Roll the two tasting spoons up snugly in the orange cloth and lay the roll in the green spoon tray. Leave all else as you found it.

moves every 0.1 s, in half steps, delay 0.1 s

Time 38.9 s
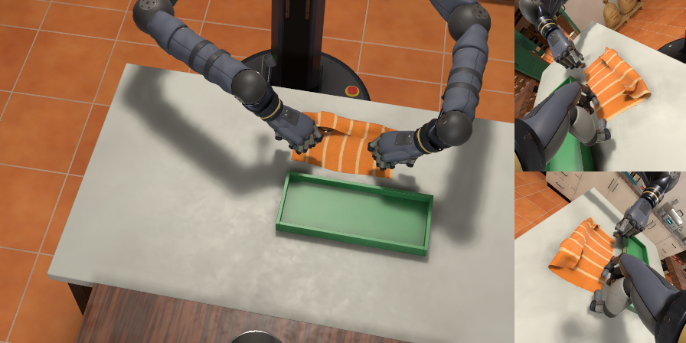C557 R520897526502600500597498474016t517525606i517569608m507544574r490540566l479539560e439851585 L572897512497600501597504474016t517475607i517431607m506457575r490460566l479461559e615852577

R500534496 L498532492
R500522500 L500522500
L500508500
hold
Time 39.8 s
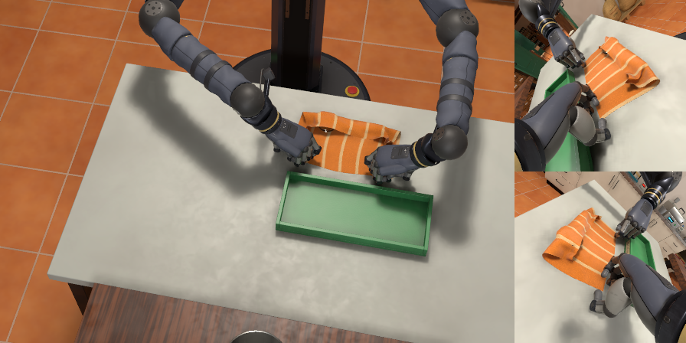C557 R519904523502600500597498475016t517525606i517569608m507544574r490540566l479539560e442854584 L572904509497600500597503475016t517475607i517431607m506457575r490460566l479461559e610854575

R501520494 L500520500500498500500
R498520499 L500520500
R501518498t500503501i500496500 L498518499t500497501i500503501
R504518498t500504501 L497514498t501496501i500504501
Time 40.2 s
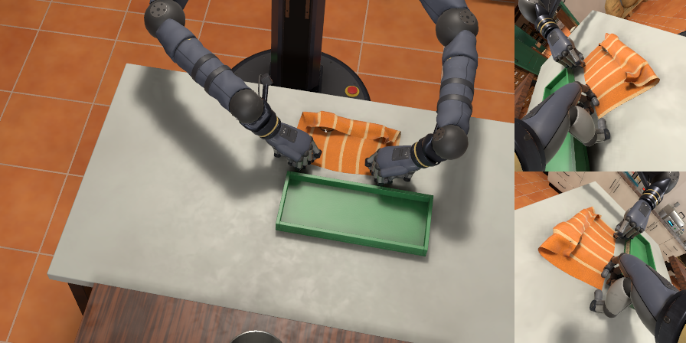C557 R520905521504600499597496477016t517525605i517569607m507544574r490540566l479539560e444856584 L572905509498600500597502477016t517474605i517431607m506457575r490460566l479461559e610855576

R505518496i500496501 L496514500
R507516497i500496501 L493514500i501504501
R507516497i500496501 L493514500i500504501
R507514497t501502501i501496501 L493514500t500498501i500504501
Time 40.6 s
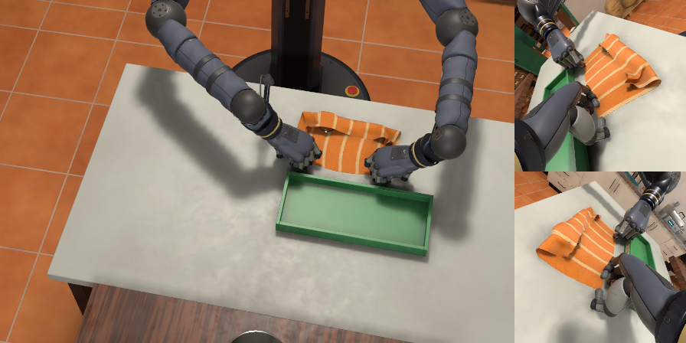C557 R521905521503600499597496477011t517528605i518564607m507544574r490540566l479539560e445856584 L571905509498600500597502477011t517472606i518435607m506457574r490460566l479461559e610855576

R507514497t500503501i500496501 L493514500t500497501i500504501
R508514498t500503501i500496501 L493512500t500497501i500504501
R508514498t500504501i500496501 L492512502t500496501i500504501
R508516498i500497501 L492512502i500504501
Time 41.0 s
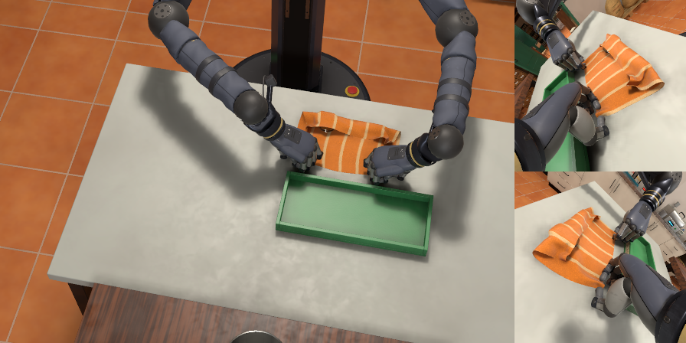C557 R522905520503600499597496477005t517531605i518558607m507544574r490540566l479539560e446856583 L570905510498600500597502477005t517469606i518441607m506457574r490460566l479461559e610855576

R507516500t500504501i500497501 L493512500t500496500i500503501
R504514500i500497502 L496514500i500503501
Rt500503501i500497502 Lt500497500i500503501
R500516500t500503501i500497501 Lt501497501i500503501
